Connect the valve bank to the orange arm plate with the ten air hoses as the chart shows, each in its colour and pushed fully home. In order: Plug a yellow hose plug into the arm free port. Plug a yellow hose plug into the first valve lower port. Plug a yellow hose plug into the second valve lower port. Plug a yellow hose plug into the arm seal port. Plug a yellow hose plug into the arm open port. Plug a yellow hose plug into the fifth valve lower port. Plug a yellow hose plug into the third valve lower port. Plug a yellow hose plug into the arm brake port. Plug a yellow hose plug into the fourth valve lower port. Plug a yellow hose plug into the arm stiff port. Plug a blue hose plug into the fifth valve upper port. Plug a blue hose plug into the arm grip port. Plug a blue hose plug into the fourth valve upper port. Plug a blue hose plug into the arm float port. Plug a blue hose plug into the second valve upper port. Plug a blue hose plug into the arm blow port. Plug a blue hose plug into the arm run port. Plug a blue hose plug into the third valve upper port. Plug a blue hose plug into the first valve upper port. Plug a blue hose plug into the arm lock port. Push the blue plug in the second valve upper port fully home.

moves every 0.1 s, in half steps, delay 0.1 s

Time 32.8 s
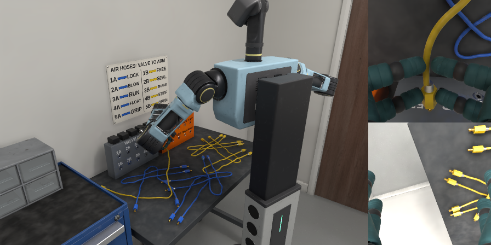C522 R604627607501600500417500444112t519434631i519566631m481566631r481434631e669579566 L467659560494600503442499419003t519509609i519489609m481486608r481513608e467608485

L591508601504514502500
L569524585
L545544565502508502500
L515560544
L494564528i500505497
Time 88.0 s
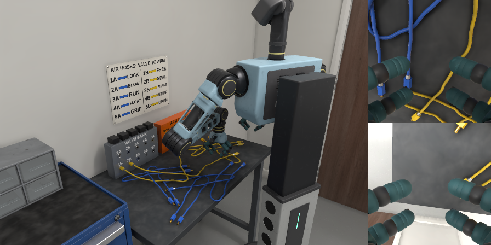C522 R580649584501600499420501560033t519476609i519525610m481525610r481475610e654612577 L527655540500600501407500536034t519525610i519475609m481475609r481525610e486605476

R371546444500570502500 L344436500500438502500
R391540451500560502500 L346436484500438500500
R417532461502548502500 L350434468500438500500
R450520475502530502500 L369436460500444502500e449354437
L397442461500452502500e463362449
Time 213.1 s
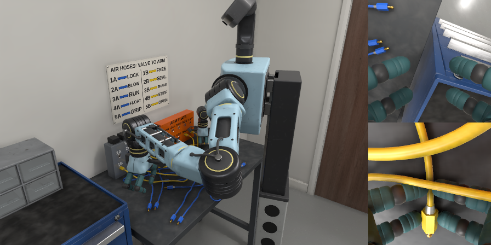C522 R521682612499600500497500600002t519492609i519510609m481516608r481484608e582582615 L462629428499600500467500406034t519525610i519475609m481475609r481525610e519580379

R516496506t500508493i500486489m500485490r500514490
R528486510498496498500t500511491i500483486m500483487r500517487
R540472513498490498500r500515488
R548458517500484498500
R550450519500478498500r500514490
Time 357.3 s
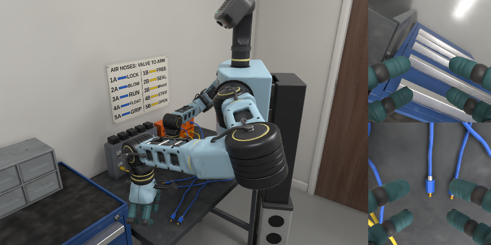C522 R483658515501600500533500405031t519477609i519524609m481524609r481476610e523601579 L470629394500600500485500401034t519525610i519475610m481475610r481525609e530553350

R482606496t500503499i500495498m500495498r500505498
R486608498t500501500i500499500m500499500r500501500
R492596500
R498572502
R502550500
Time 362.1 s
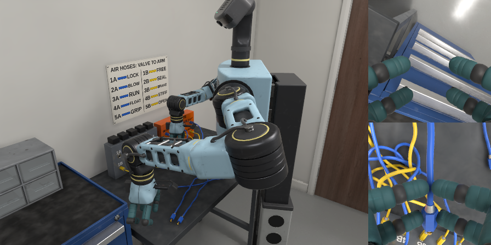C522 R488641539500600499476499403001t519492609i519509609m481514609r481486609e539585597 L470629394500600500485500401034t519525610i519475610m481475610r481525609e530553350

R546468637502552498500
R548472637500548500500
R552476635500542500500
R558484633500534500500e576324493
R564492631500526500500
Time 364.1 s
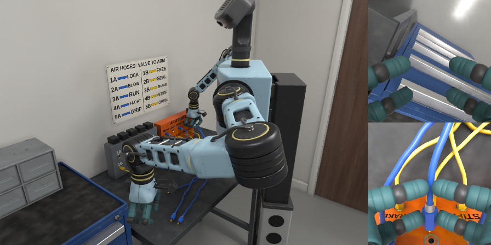C522 R507654615499600501439500421001t519492609i519509609m481513608r481487608e561545603 L470629394500600500485500401034t519525610i519475610m481475610r481525609e530553350

hold
hold
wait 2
R496500504504498506500
R490502506506498510500
R488502508
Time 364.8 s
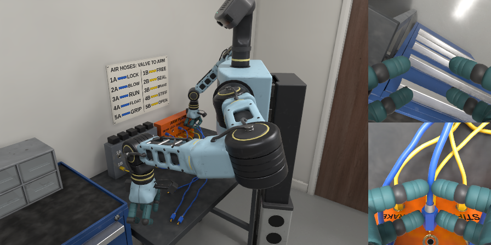C522 R507654615498600502439500421001t519492609i519509609m481513608r481487608e561545603 L470629394500600500485500401034t519525610i519475610m481475610r481525609e530553350

R488500508
R488498510
R486498512
R484500512
R482500514
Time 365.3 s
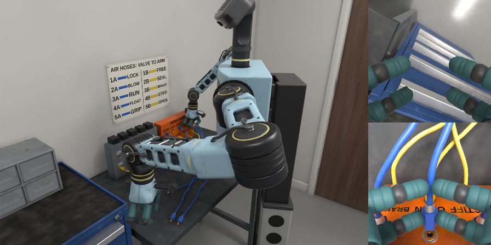C522 R504654617495600504439500420001t519492609i519509609m481513608r481487608e560547603 L470629394500600500485500401034t519525610i519475610m481475610r481525609e530553350

R480498514
R478498516
R478498516
R478498516
R482498514
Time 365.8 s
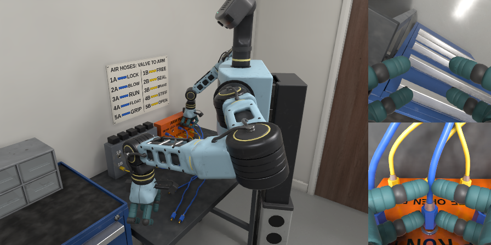C522 R501654620495600504439500420001t519492609i519509609m481513608r481487607e559550604 L471629394499600500485500401034t519525610i519475610m481475610r481525609e530553350

hold
R494502504
R502502498
R506502494t500502499
hold
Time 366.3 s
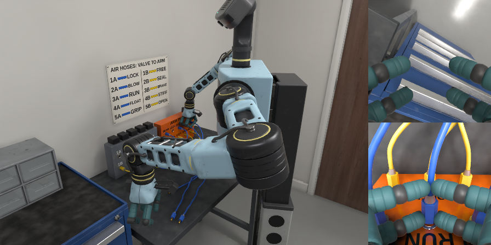C522 R500654620495600504439500420000t519493608i519509609m481512607r481488607e559550604 L470629394500600500485500401034t519525610i519475610m481475610r481525609e530553350

R504500496500500500500
hold
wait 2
Rt500501499i500497498r500501500
Rt500495500i500503499m500503501r500498501
Rt500490501i500508500m500506502r500494502
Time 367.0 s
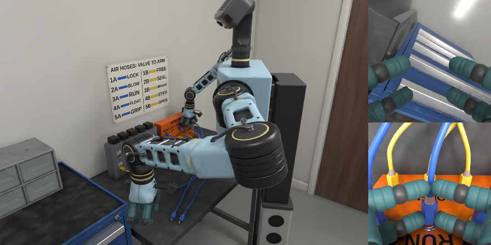C522 R500654620495600504439500421002t519492608i519510609m481512607r481487607e559550604 L470629394500600500485500401034t519525610i519475610m481475610r481525609e530553350

Rt500488501i500510500m500507502r500493502
Rr500493502
Rt500496500r500496501
Rm500502500r500499500
hold
R506500496498500498500
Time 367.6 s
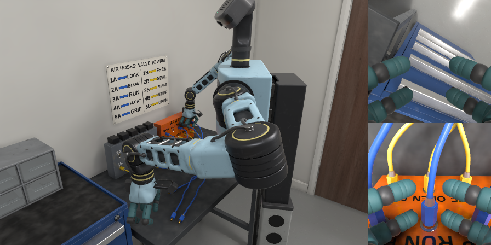C522 R500655620495600504439500420023t519480609i519519609m481519609r481480609e559550604 L470629394500600500485500401034t519525610i519475610m481475610r481525609e530553350

R516502488496502496500
R524502482494502492500
R530502478494504490500
R526500482494502490500
R518500488496502494500
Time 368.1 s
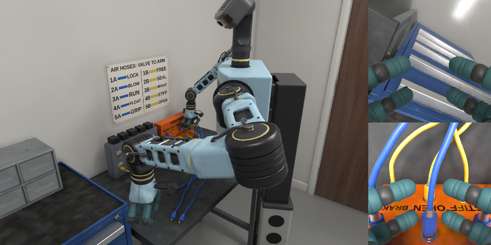C522 R504655617500600501438500421023t519480609i519520609m481520609r481480609e559549603 L470629394500600500485500401034t519525610i519475610m481475610r481525609e530553350

hold
hold
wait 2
R502498498t500505500i500495500m500495500r500505500
hold
Rt500505500i500495500m500495500r500505500
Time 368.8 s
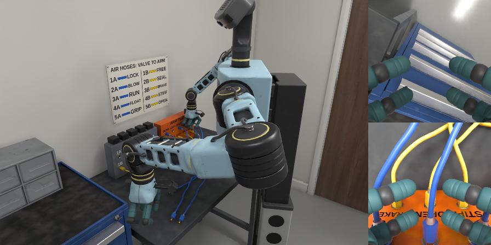C522 R505655616501600500438500422019t519483609i519518609m481518609r481482609e560549603 L470629394500600500485500401034t519525610i519475610m481475610r481525609e530553350

Rt500505500i500495500m500495500r500505500
Rt500505500i500495500m500495500r500505500
Rt500505500i500495500m500495500r500505500
Rt500505500i500495500m500495500r500505500
Rt500505500i500495500m500501500r500505500
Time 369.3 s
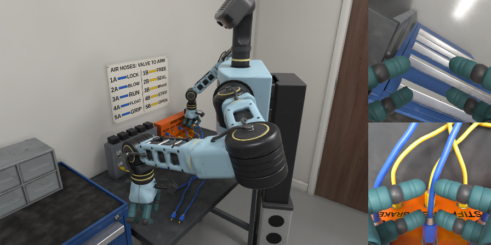C522 R505655616501600500438500422004t519490609i519510609m481511609r481489609e560549603 L470629394500600500485500401034t519525610i519475610m481475610r481525609e530553350

Rt500505500i500495501m500501500r500500499
R502500498t500505500i500495500r500499499
Rt500505500i500495500r500499499
Rt500505499i500494499
R498500504i500493498
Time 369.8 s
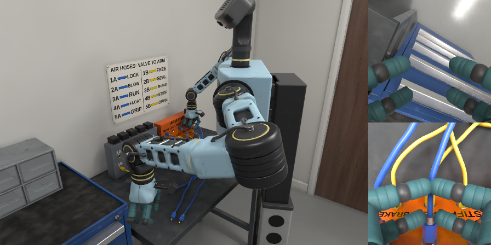C522 R505655616501600500438500422000t519495611i519507611m481512609r481489609e560549603 L470629394500600500485500401034t519525610i519475610m481475610r481525609e530553350

R492500508t500504497i500495496m500496498r500504498
R486500512t500508493i500489490m500490494r500510494
R482500514t500511489i500483484m500485489r500515489
R482498514t500513487i500480480m500482485r500518485
Rm500483485
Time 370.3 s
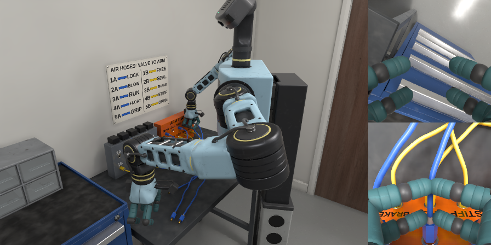C522 R504655616501600500438500422000t519496611i519507611m481510609r481491609e559550604 L471629393499600500485500401034t519525610i519475610m481475610r481525609e530553350

R490500508
R494500504
R496500502
hold
hold
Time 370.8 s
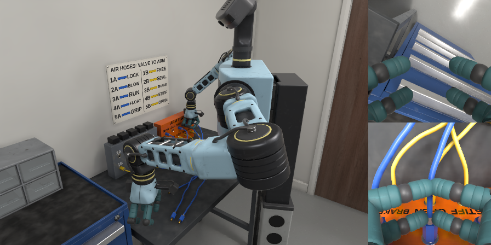C522 R504655617501600500438500422000t519497609i519506611m481509608r481491609e559550604 L471629394500600500485500401034t519525610i519475610m481475610r481525609e530553350

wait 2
Rt500509491i500484484m500486488r500514488
Rt500497497i500496493m500497495r500503495
Rt500484500i500512498m500510500r500489500
Rt500481501i500517500m500515501r500485501
Ri500521501m500517502r500484502
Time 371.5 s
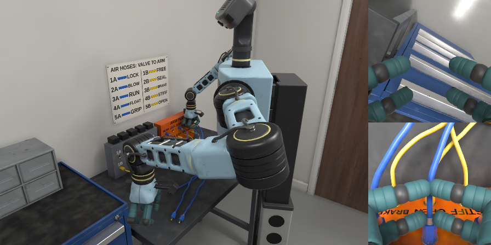C522 R503655617501600500438500422007t519488608i519510608m481513608r481487608e559550604 L471629394500600500485500401034t519525610i519475610m481475610r481525609e530553350

Rt500491501i500512501m500511501r500488501
Rt500496500i500505500m500504500r500496500
hold
hold
hold
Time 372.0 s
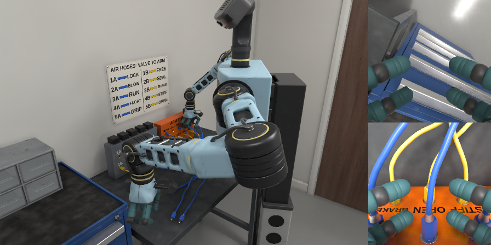C522 R503655617501600500438500422034t519475609i519525609m481525609r481475609e559550604 L470629394500600500485500401034t519525610i519475610m481475610r481525609e530553350

R502494498
R506482496
R514464488
R526442478
R527436454500492500500
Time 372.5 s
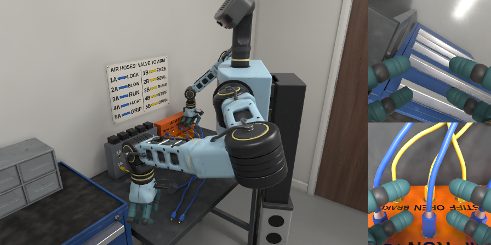C522 R504651616501600500438500422034t519475609i519525609m481525609r481475609e561546603 L470629394500600500485500401034t519525610i519475610m481475610r481525609e530553350

R521442428500482500500
R507460400498470500500
R492476380498460498500
R482490366498452498500
R476498360498448498500
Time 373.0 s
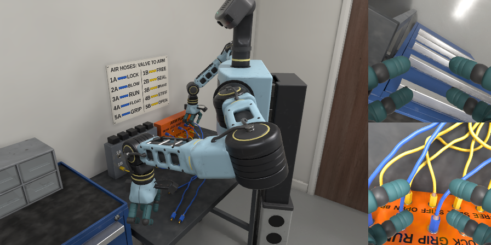C522 R505643594501600500458501409034t519475609i519525609m481525609r481475609e563538601 L470629394500600500485500401034t519525610i519475610m481475610r481525609e530553350

R472502358498446500500
R472500358498446502500
R470500358498446502500
R468500356498446502500
R464502358500446500500
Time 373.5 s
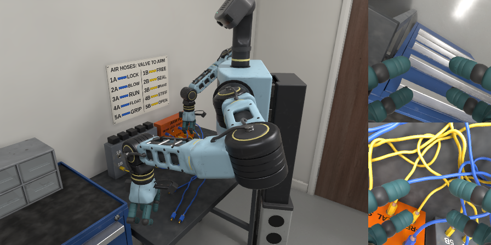C522 R500643569501600500491500400034t519475609i519525609m481525609r481475609e557552604 L470629394500600500485500401034t519525610i519475610m481475610r481525609e530553350

R460504359500446500500
R464506360500446500500e424654473
R472510360500446502500
R478518360500446502500
R482528360500446502500
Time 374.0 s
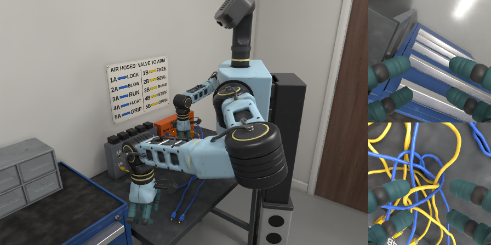C522 R493645541501600501528500404034t519475609i519525609m481525609r481475609e542582599 L470629394500600500485500401034t519525610i519475610m481475610r481525609e530553350

R480536360498448500500
R476538360498448500500
R474538362498448500500
R474538364500450502500
R478534380500456502500
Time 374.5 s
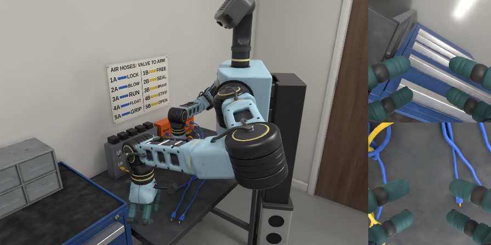C522 R488653514502600501560500420034t519475609i519525609m481525609r481475609e525602580 L470629394500600500485500401034t519525610i519475610m481475610r481525609e530553350

R485526406500466502500
R491516438498476502500
hold
R500504490
hold
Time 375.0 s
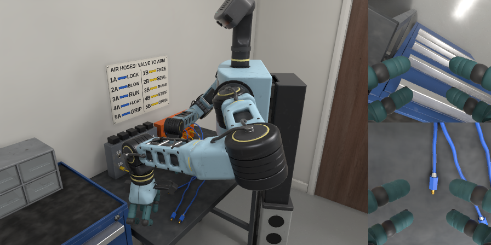C522 R486656501501600501572500431034t519475609i519525609m481525609r481475609e518606570 L470629394500600500485500401034t519525610i519475610m481475610r481525609e530553350

hold
hold
R504526496500504500500t500504500i500496500m500496500r500504500
R504556494500506500500t500504498i500494498m500494498r500506498
R506590488500508500500t500503500i500496500m500496500r500504500
R504608486498508502500t500505498i500494497m500494497r500506497
